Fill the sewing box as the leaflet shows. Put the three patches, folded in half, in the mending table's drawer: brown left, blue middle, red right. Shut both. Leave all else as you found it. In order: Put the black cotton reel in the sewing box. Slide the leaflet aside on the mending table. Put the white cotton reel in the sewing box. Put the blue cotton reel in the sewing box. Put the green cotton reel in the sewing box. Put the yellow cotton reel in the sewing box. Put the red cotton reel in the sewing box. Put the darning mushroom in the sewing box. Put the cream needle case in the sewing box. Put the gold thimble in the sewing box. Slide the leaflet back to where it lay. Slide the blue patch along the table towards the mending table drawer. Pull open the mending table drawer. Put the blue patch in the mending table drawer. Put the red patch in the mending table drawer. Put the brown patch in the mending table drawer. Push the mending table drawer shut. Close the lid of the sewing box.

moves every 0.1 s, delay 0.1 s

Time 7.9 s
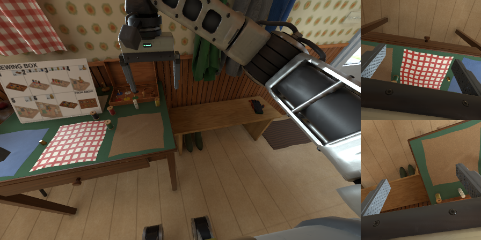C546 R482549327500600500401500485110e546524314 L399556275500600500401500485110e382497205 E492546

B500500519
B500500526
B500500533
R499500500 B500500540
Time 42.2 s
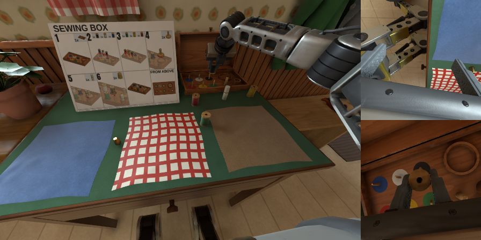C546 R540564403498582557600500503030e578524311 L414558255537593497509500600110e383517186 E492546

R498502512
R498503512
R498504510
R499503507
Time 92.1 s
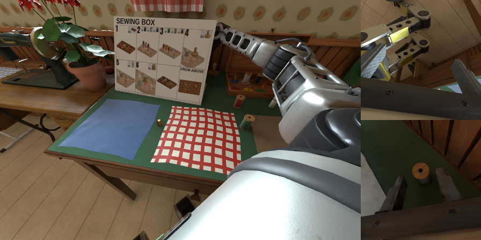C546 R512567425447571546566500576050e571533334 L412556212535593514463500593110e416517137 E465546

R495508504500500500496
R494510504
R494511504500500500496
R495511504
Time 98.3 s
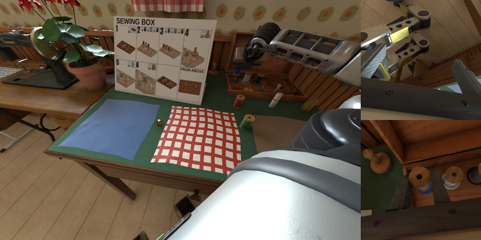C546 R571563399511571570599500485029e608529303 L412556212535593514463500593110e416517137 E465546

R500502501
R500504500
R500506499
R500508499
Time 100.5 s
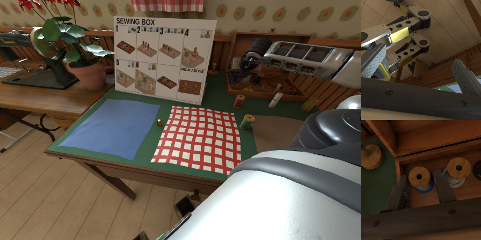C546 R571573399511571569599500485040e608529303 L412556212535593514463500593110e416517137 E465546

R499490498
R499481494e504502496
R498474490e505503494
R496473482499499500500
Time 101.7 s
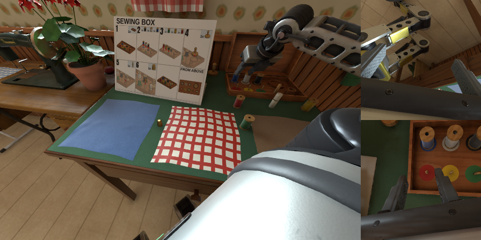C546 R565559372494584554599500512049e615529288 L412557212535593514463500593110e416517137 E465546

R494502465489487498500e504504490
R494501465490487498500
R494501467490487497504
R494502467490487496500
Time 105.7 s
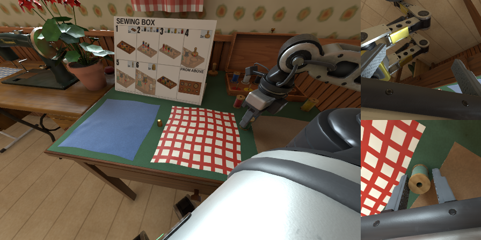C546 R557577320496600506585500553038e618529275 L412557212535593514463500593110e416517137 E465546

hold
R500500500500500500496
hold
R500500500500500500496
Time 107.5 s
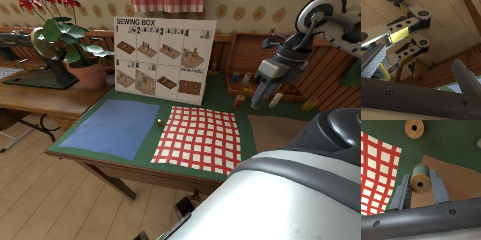C546 R568561335496600507594501535029e617527281 L412557212535593514463500593110e416517137 E465546

R522491531501513499500
R523493531501514499500e496493512
R524497531500514500500e496491511
R524499531500513500500
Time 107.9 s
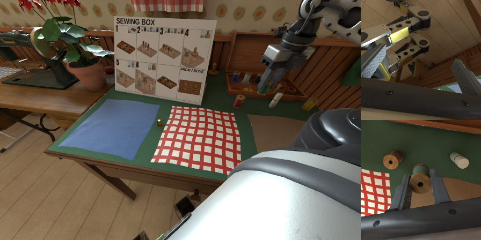C546 R576558347498600508599501517029e616525285 L412557212535593514463500593110e416517137 E465546

R525501531501513499500
R525503531501513499500
R524506532501511500500
R522509532500510500500
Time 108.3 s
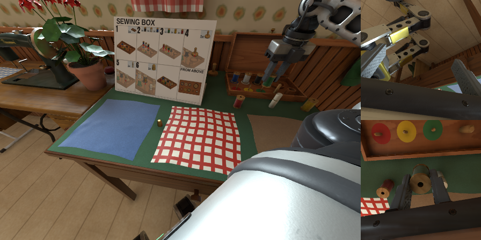C546 R587559361499600508600501497029e613524292 L412557212535593514463500593110e416517137 E465546

R519511529500508499500
R515511524501506499500
R510507517501504499500
R506504510501503500500
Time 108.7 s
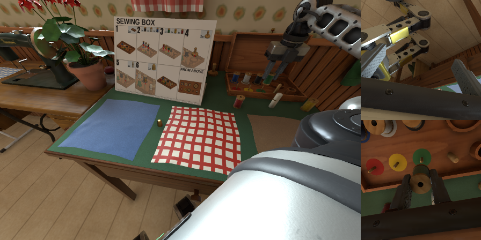C546 R595563373501600508599500486029e610526300 L412557212535593514463500593110e416517137 E465546

R503502505
hold
hold
hold
hold
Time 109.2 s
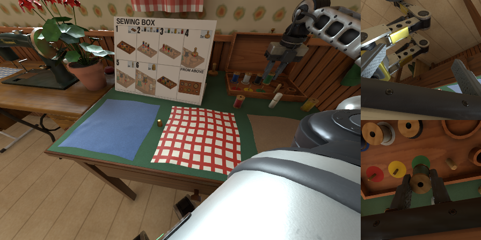C546 R596564375501600508599501484029e609526301 L412557212535593514463500593110e416517137 E465546

R499501500
R499502500
R499503500
hold
R500502500
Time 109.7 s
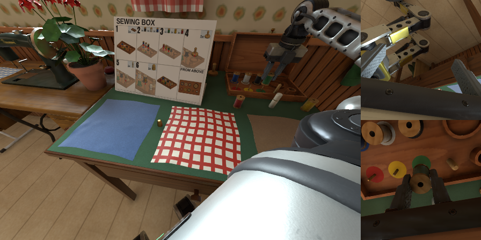C546 R595565375501600508599501485029e609526301 L412557212535593514463500593110e416517137 E465546

R500502500
R500502500
R500503500
R500506499
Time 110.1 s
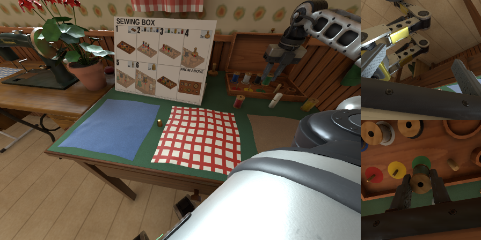C546 R595566375501600508599501484029e609526301 L412557212535593514463500593110e416517137 E465546

R500507499
R500508500
R500509500
R500510499
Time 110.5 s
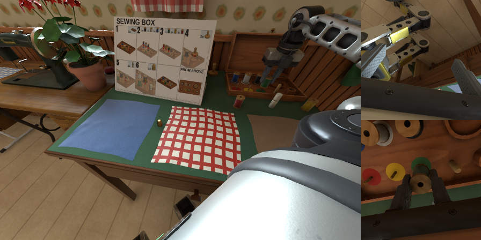C546 R595569375501600508599501485029e610526300 L412557212535593514463500593110e416517137 E465546

R500509500
R500509500
R500508500
R500506500
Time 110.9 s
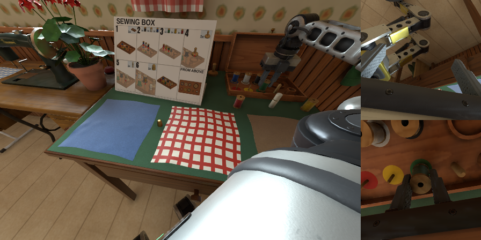C546 R595574375501600508599501485029e610525300 L412557212535593514463500593110e416517137 E465546

R500504500
R500503500
hold
hold
R500501500499500500514
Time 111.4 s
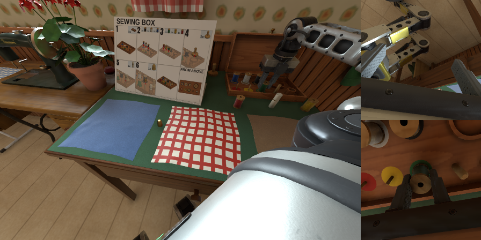C546 R595575375501600509599501484029e610525300 L412557212535593514463500593110e416517137 E465546

R500501500499500500511
R500501500
hold
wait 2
R500495500
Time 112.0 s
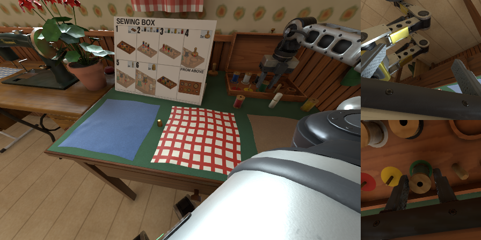C546 R595575375501600508599501485040e610526300 L412557212535593514463500593110e416517137 E465546

R500488499
R499479498
R500472496501500499504
R503471491503502499500e504501493
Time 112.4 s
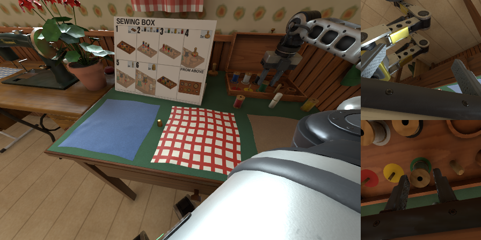C546 R595570374501600508599501484040e610525300 L412557212535593514463500593110e416517137 E465546

R509475487505504499500
R518484483508506498500
R526493481511509497506
R529497480513510497500
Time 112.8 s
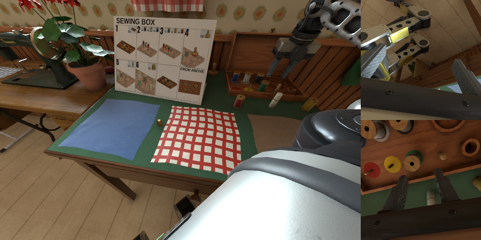C546 R600559369504599516598500479044e613524292 L412556212535593514463500593110e416517137 E465546

R530497481513510497504
R531498481512510496500e507500458
R531500479511510495500e505505458
R528506476510509495500
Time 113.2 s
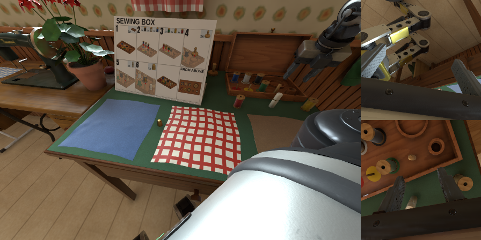C546 R615558359514593535593500462054e619523268 L412557212535593514463500593110e416516137 E465546

R524512473508508496500
R520515473507507497500
R516515476505506497500
R511511482503504498500
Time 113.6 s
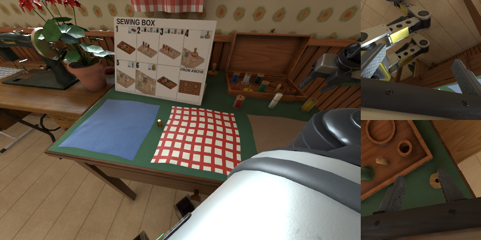C546 R624563349523587543588500453054e618525254 L412557212535593514463500593110e416517137 E465546

R506506489502502499500
R503503495
hold
R500500500
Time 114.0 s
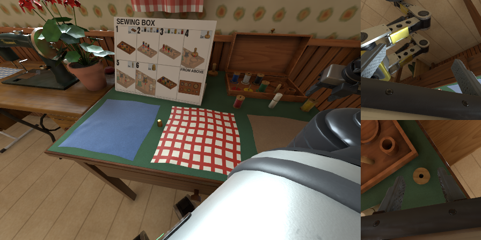C546 R627566344527585545586500449054e617526247 L412557212535593514463500593110e416517137 E465546

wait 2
R500501500
R501504501500500500503
R501507502
R501509502500500500496
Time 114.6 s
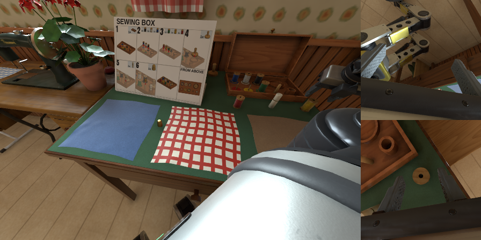C546 R627567344527585545586500449057e617526247 L412557212535593514463500593110e416517137 E465546

R501512502e501508502
R501514503e501508503
R501514503500500500496
R501512502
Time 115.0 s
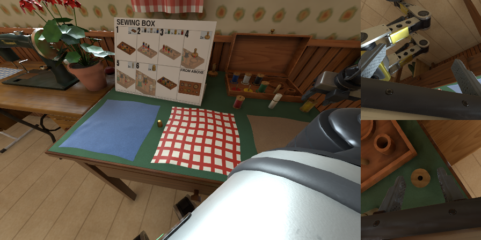C546 R628573345527585545586500449049e617529248 L412557212535593514463500593110e416517137 E465546

R501508501500500500497
R501505501
R500502501
R500501500
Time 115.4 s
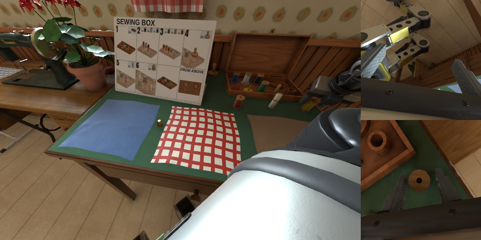C546 R628576346527585545586500449046e617529249 L412557212535593514463500593110e416517137 E465546

hold
hold
R500500500500500500496
hold
R500500500500500500496
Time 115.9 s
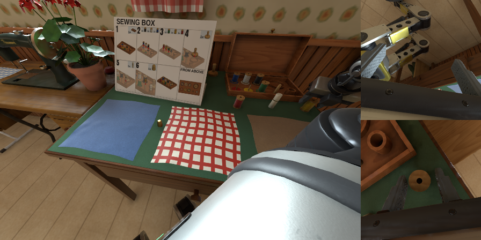C546 R628576346527585545586500449045e617529249 L412557212535593514463500593110e416517137 E465546

R500500500500500500496
R500500500500500500496
R500500500500500500496
R500500500500500500496
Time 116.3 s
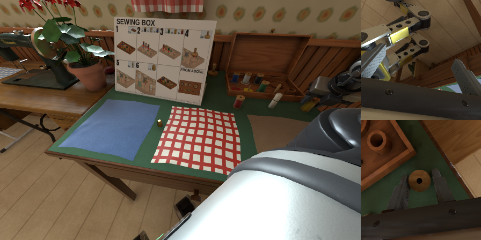C546 R628576346527585545586500449037e617529249 L412557212535593514463500593110e416517137 E465546

R500500500500500500496
R500500500500500500496
R500500500500500500496
hold
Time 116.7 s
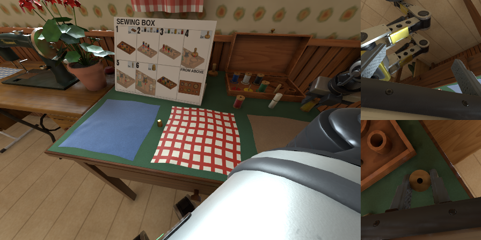C546 R628576346527585545586500449029e617529249 L412557212535593514463500593110e416517137 E465546

hold
R500500500500500500496
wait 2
R500495500
R500490500
R500482501
R499475503
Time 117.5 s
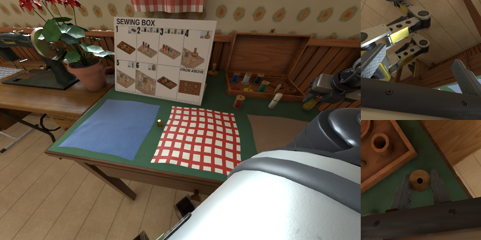C546 R628573346527585545586500449029e617529249 L412557212535593514463500593110e416517137 E465546

R494472510500497500500
R489473517500495500500
R482478523500493500500e503496522
R477483526500491500500e503501526
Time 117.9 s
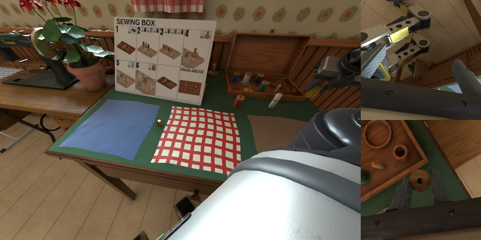C546 R625561351524585546589500453029e618525253 L412557212535593514463500593110e416517137 E465546

R473488526500491500500
R469493523500492500500
R465497519500492500500
R462499517501491500500
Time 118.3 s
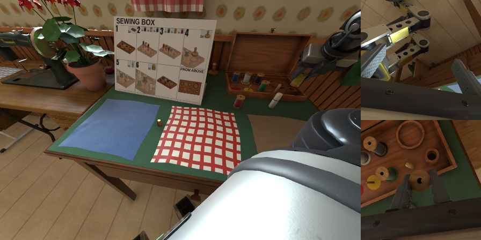C546 R610556363517585549594500467029e619523267 L412556212535593514463500593110e416517137 E465546

R461501516501492500500
R462502516500492500500
R464505518500493500500e497504526
R466508519500493500500e496506527
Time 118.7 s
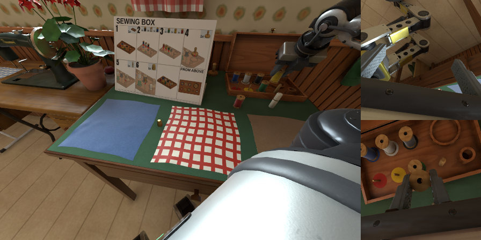C546 R595557369512585551597500477029e618523274 L412557212535593514463500593110e416517137 E465546

R471511517500495500500
R477512514500497501500
R484510511500498501500
R490506507
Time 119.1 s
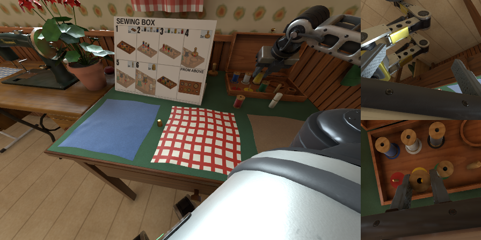C546 R582562376508585551599500484029e615525287 L412557212535593514463500593110e416517137 E465546

hold
R499501500
hold
R500500500
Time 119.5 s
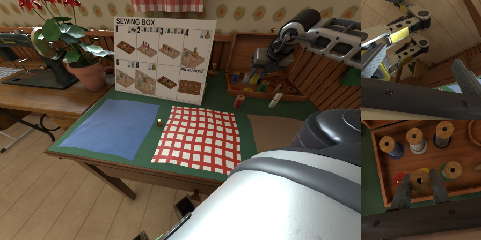C546 R581563377508585552599501484029e615525288 L412557212535593514463500593110e416517137 E465546

hold
R501501501
R501502502
R501503504
R501503504
R501502503
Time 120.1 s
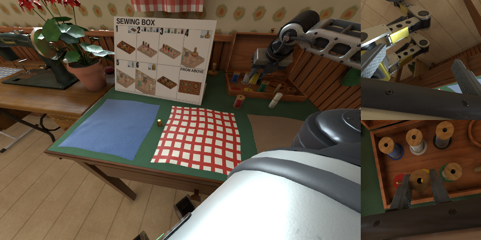C546 R582564378508585552599501484029e615525288 L412557212535593514463500593110e416517137 E465546

R501501502
R501502501
R501503500
R501504500
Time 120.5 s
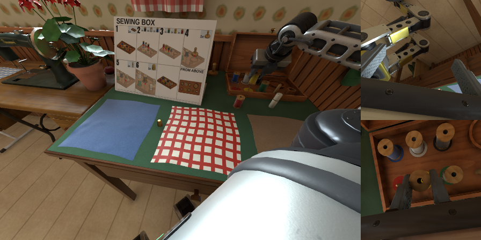C546 R582565379508585552599500484029e615525289 L412557212535593514463500593110e416517137 E465546

R500506500
R500507500
R500508499
R500509500
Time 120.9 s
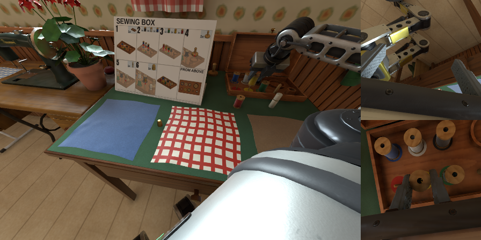C546 R582567379508585552599500484029e615525288 L412557212535593514463500593110e416517137 E465546

R500509500500500499500
R500509500
R500509500
R500508500
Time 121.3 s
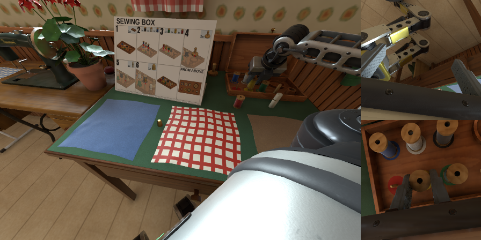C546 R582571379508585552599500484029e615525288 L412557212535593514463500593110e416517137 E465546

R500506500
R500504499
R500502499
hold
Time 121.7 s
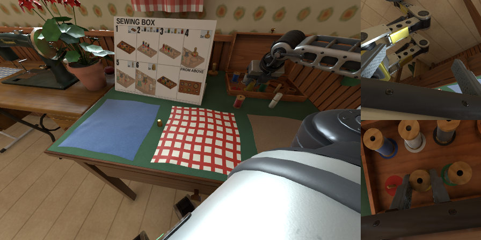C546 R582574379508585552599500484029e615524288 L412557212535593514463500593110e416517137 E465546

R500501500
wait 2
R500501500500500500515
R500501500500500500511
hold
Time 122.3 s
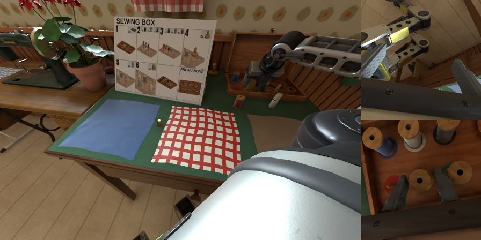C546 R582574379508585552599500484040e615524288 L412557212535593514463500593110e416517137 E465546

hold
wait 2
R500496499
R501490498
R500481497
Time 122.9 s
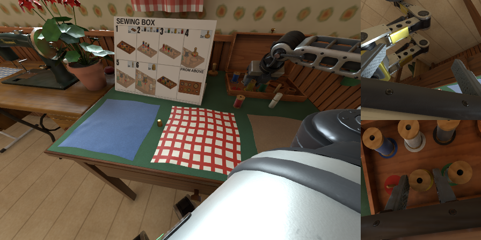C546 R582573378508585552599500484040e615524288 L412557212535593514463500593110e416517137 E465546

R498475496500500500505
R495473491e501504498
R491475485499499500500
R484483479
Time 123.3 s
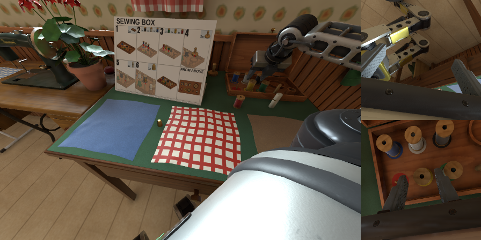C546 R581564376508585552599500484045e615525287 L412557212535593514463500593110e416517137 E465546

R477493474498499500508
R474500472498498501500
R474503471498498501500
R476507471
